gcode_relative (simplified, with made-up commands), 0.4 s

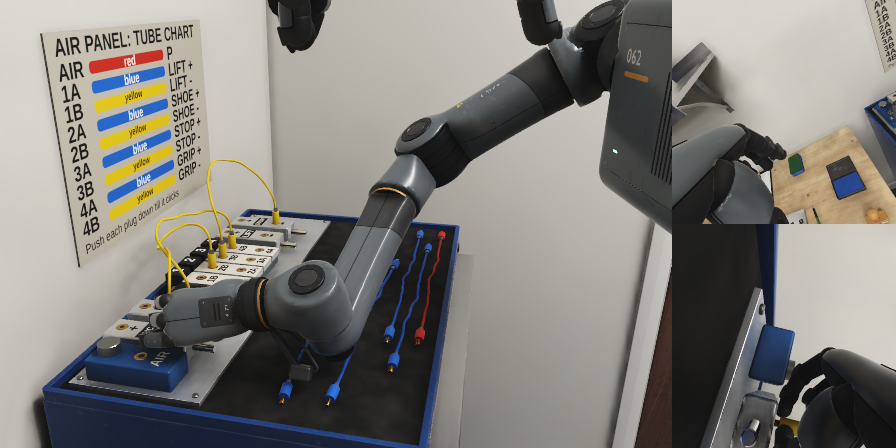R 689 -50 47, 61 -69 -40, 79 59 17, 1, tips 17 33 108, 25 56 109, 6 45 64, -14 43 57. L 421 331 441, 0 0 -100, -100 0 0, 96, tips 17 13 122, 29 -106 123, 6 -107 125, -18 -107 121. Base. Camera 460 652 453, 1 -94 -35, -100 -1 0

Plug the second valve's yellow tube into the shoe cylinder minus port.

T1 G91 G1 X-0.1 Y-0.6 Z9.4 A0.5 B0.0 C0.0 S5.8
T1 M100 (thumb) -0.2 -4.3 0.2
T1 M100 (index) 0.0 4.4 0.5
